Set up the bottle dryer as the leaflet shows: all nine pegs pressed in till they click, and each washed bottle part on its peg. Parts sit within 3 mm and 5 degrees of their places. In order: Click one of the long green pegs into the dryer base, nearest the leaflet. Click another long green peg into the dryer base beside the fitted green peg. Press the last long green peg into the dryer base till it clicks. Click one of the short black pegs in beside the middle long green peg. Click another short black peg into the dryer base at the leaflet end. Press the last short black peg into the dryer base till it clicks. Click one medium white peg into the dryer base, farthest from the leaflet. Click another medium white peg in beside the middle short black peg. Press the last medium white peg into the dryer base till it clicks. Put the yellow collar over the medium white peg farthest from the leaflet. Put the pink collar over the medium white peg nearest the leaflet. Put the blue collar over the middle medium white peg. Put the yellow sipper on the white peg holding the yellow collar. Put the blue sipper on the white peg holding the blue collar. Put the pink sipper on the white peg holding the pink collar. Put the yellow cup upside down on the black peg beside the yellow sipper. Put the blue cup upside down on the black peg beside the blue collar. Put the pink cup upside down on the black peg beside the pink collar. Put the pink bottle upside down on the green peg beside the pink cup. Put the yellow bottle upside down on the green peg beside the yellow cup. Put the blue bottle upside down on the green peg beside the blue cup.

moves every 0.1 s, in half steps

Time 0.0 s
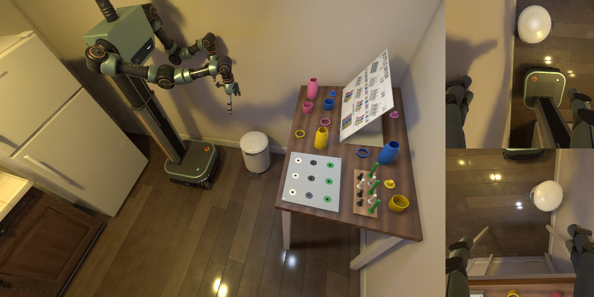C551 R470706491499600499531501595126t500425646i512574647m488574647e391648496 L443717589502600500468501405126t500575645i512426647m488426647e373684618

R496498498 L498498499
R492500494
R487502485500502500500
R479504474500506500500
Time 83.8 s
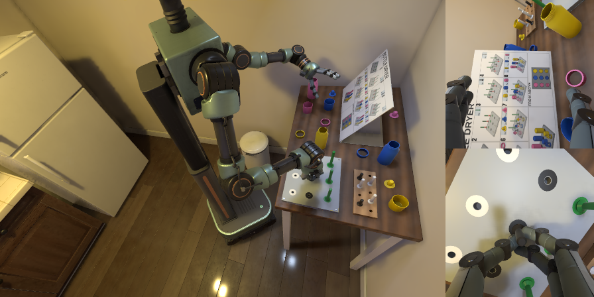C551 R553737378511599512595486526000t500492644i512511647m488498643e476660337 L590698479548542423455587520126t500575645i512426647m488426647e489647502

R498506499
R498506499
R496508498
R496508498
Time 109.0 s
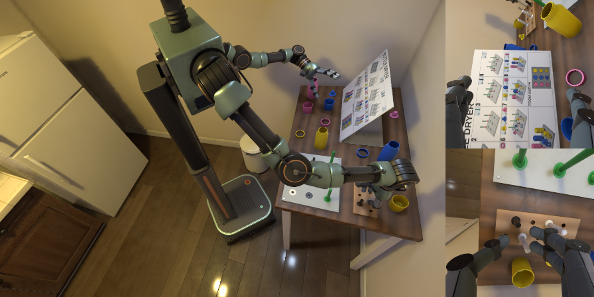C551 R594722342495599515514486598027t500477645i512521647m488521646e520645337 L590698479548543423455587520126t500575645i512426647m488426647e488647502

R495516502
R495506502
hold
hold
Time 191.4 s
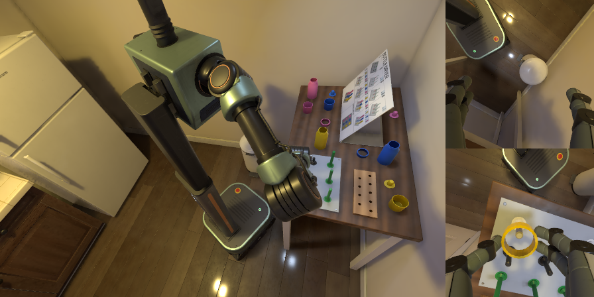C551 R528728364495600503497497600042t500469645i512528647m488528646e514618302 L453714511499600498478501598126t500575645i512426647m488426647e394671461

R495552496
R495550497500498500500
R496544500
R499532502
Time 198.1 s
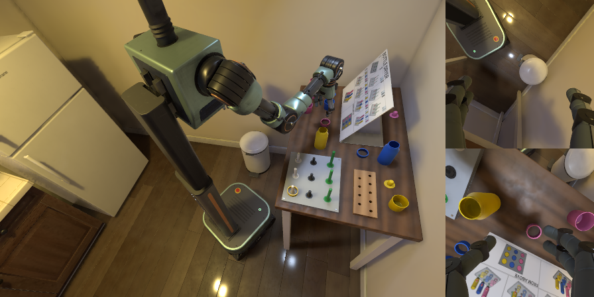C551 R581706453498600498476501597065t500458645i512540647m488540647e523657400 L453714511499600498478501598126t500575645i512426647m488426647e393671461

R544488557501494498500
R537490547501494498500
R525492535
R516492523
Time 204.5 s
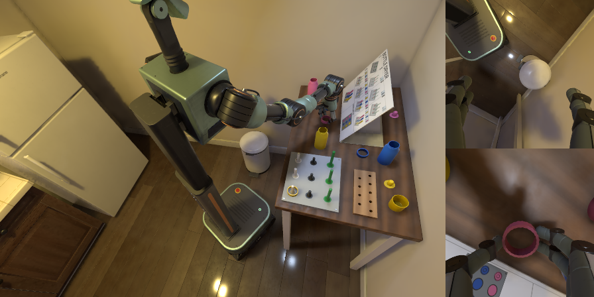C551 R591740465500600499471501596042t500470645i512529647m488529646e533666413 L453736511499600498478502598126t500575645i512426647m488426647e393693461

R496448498e502456501 L498448499e503458504
R498456499e504454502 L498456499e503458504
R498460499e504456502 L498460499e502460501
R498458499e502456501 L498458499e502460501
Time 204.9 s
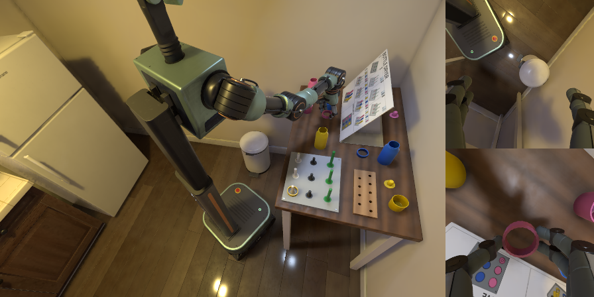C551 R591729465500600499471501596042t500470645i512529647m488529646e533657413 L453725511499600498478501598126t500575645i512426647m488426647e393684461

R499464497e504454502 L498466499e503460499
R497478496e505460504 L499480497e502468496
L499494497
hold
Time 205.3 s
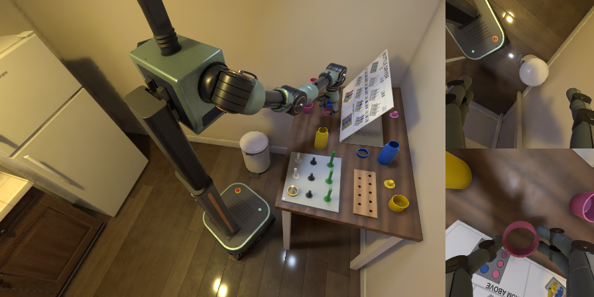C551 R591726464500600499471501596042t500470645i512529647m488529646e533650413 L453721511499600498478502598126t500575645i512426647m488426647e393678461

hold
hold
hold
R489496495
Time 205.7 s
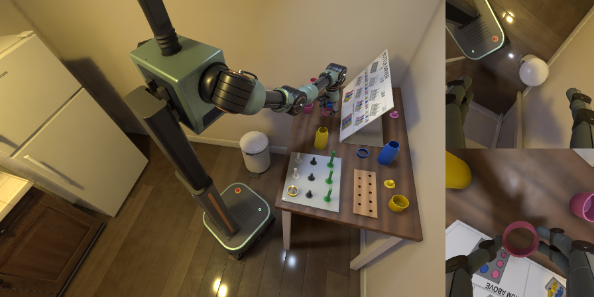C551 R591726464500600499471501596042t500470645i512529647m488529646e533650413 L453721511499600498478502598126t500575645i512426647m488426647e393678461

R479494492
R466494488
R456494485
R443494479
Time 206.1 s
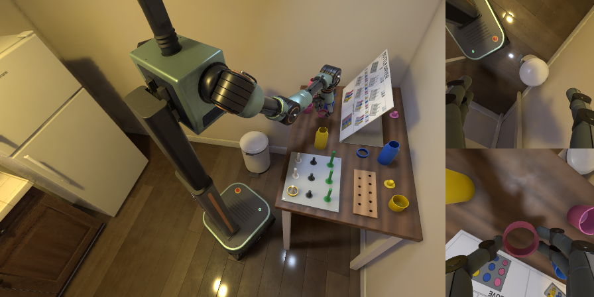C551 R583725462500600499471501596042t500470645i512529647m488529646e527658409 L453721511499600498478502598126t500575645i512426647m488426647e393678461

R436494476
R433494472
R435494469500502500500
R443494461500506500500
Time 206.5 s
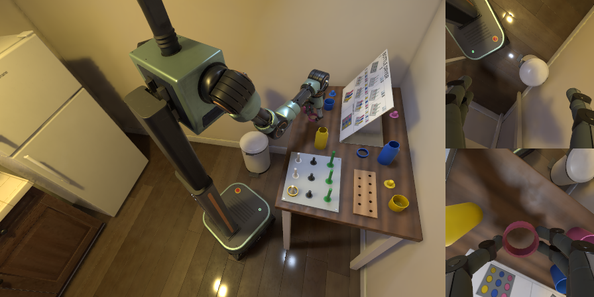C551 R570724456500600499472501596042t500470645i512529647m488529646e514668402 L453721511499600498478502598126t500575645i512426647m488426647e393678461

R448496452499510502500
R453498451499510502500
R456498450499512502500
R453498446500512500500
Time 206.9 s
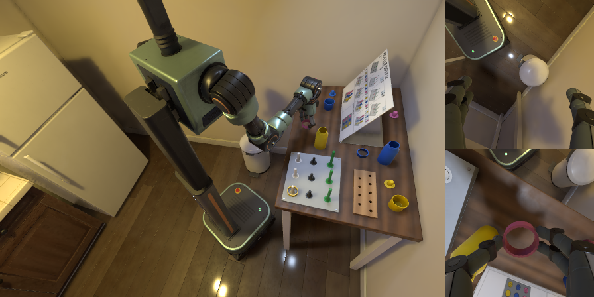C551 R561723447500600499479501598042t500470645i512529647m488529646e504675393 L453721511499600498478502598126t500575645i512426647m488426647e393678461

R451500445500512500500
R452500448499510502500
R455498445499510502500
R469498440500510500500
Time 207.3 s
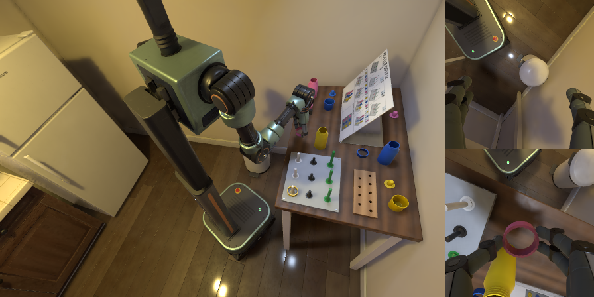C551 R550723434499600499488501599042t500470645i512529646m488529646e494678382 L453721511499600498478502598126t500575645i512426647m488426647e393678461

R477498433500508500500
R479498432499506502500
R481500433499504502500
R482502431500506500500
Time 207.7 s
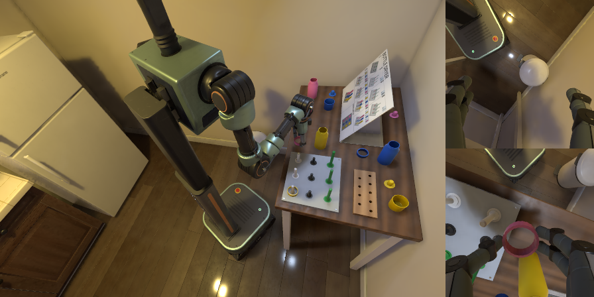C551 R546723419499600499493501600042t500470645i512529646m488529646e491678366 L453721511499600498478502598126t500575645i512426647m488426647e394678461

R484502432500506500500
R485506435500506500500
R486516442
R491538463500502500500
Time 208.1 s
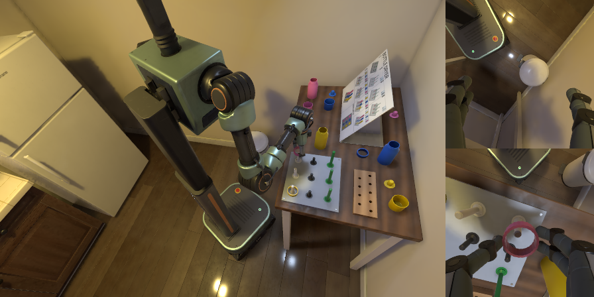C551 R543726407499600499496501600042t500470645i512529646m488529646e492674347 L453721511499600498478502598126t500575645i512426647m488426647e394678461

R497554488500502500500
R498556499
R497544501
R497532501
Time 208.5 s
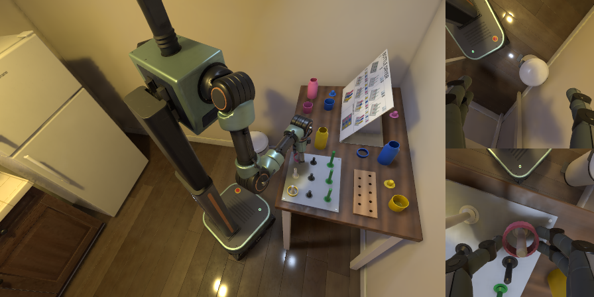C551 R543738406499600499497501600042t500470645i512529646m488529646e489675348 L453721511499600498478502598126t500575645i512426647m488426647e394678461

R498524499
R498512499
hold
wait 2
R500498500
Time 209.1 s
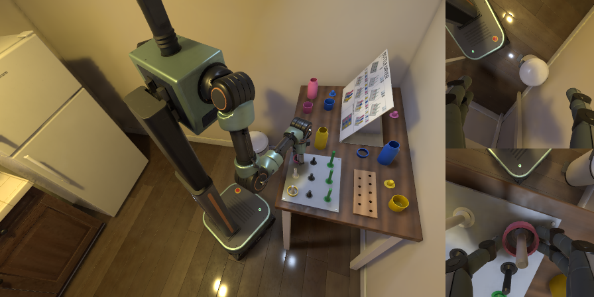C551 R543740406499600499497501600042t500470645i512529646m488529646e488675349 L453721511499600498478501598126t500575645i512426647m488426647e394678461

R500500500
R500502500
R500504500
R500504500
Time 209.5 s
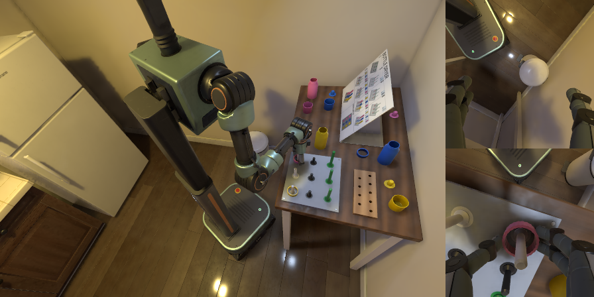C551 R543741406499600499497501600042t500470645i512529646m488529646e488675349 L453721511499600498478501598126t500575645i512426647m488426647e394678461

R498504499
R498504499
R497504496
R499504497
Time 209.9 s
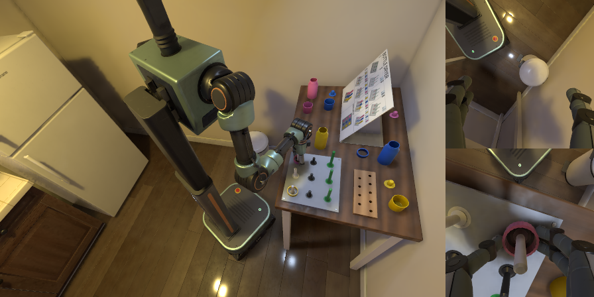C551 R543742406499600499497501600042t500470645i512529646m488529646e488675350 L453721511499600498478502598126t500575645i512426647m488426647e394678461

R498504499
R498498499
hold
hold
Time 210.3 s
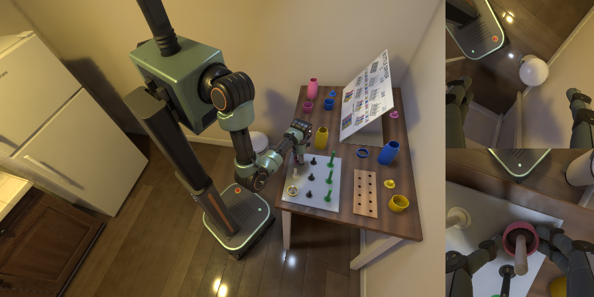C551 R543742406499600499497501600042t500470645i512529646m488529646e488675350 L453721511499600498478501598126t500575645i512426647m488426647e394678461

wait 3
Rt500508498i500494499m500494499
Rt500503500i500498500m500498500
Rt500499500i500501500m500501500
Rt500498500i500502500m500502500
Rt500497500i500503500m500503500
Rt500496500i500504500m500504500
Rt500494500i500507500m500506500
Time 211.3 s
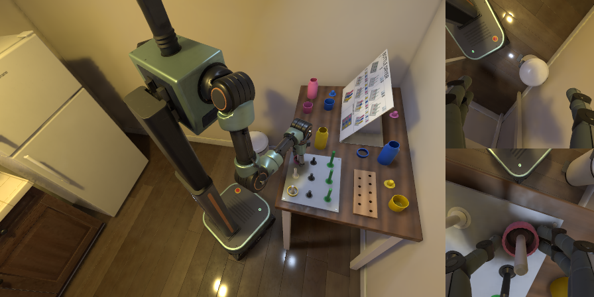C551 R543742406499600499497501600050t500466645i512532647m488533646e488675350 L453721511499600498478501598126t500575645i512426647m488426647e394678461

Ri500508500
Ri500507500
Ri500505500
Rt500499500i500501500
Ri500499500
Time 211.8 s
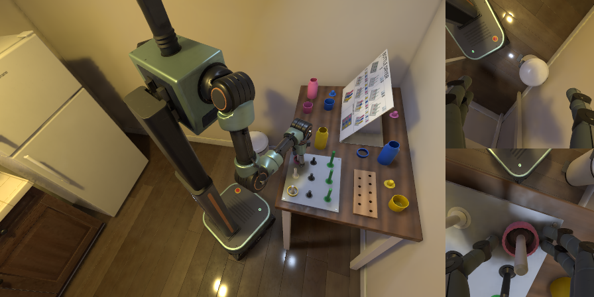C551 R543742406499600499497501600059t500462645i512539647m488537646e488675350 L453721511499600498478501598126t500575645i512426647m488426647e394678461

Ri500498500
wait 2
R499488497
R499474497
R498460499
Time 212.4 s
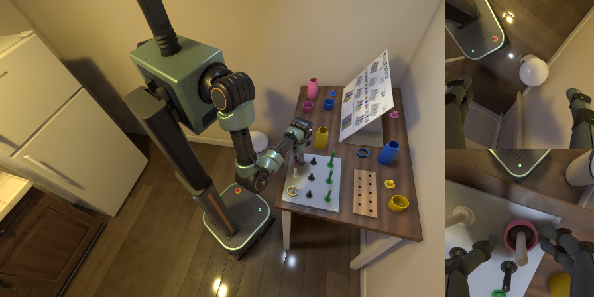C551 R543739406499600499497501600059t500461645i512538647m488537646e489675349 L453721511499600498478502598126t500575645i512426647m488426647e394678461

R500446500
R506432496
R516424490
R535430479
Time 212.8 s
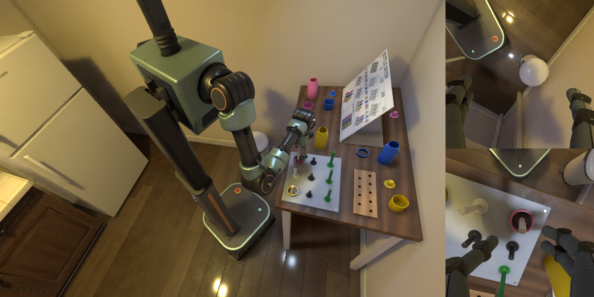C551 R546724405500600499497501600059t500461645i512538647m488537646e494673344 L453721511499600498478502598126t500575645i512426647m488426647e394678461

R552440472
R562446468
R564452469
R569462473501492498500
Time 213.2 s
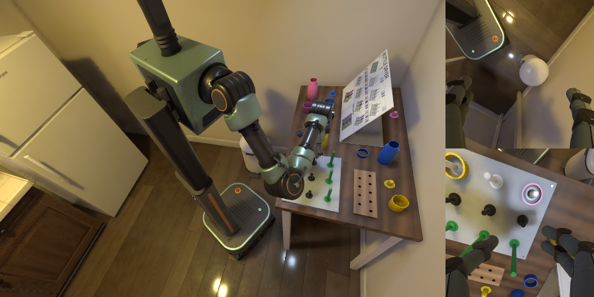C551 R558714399499600499497501600059t500461645i512538647m488537646e514663333 L453721511499600498478501598126t500575645i512426647m488426647e394678461

R572476479502484496500i500499500
R579488485501478494500
R584496487502476492500
R583500489502476492500
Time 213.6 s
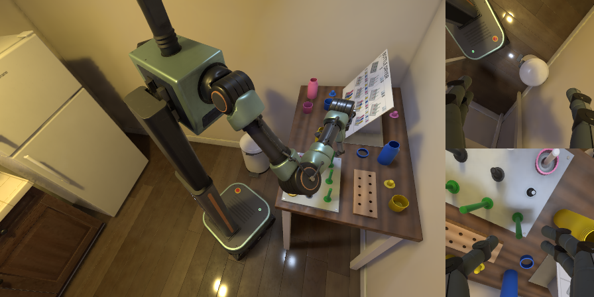C551 R575712395503600500482501598059t500461645i512538647m488537646e525655331 L453721511499600498478501598126t500575645i512426647m488426647e394678461

R581502488502478492500
R583504489502476492500
R582510491502478492500
R572526502501486494500
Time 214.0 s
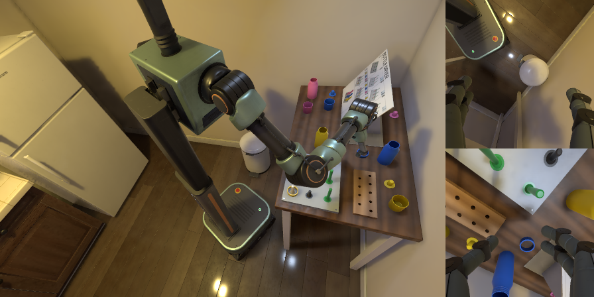C551 R596714392508600503464500593059t500461645i512538647m488537646e531655337 L453721511499600498478501598126t500575645i512426647m488426647e393678461

R563542513
R556552523
R552554525
R543548521499500497500
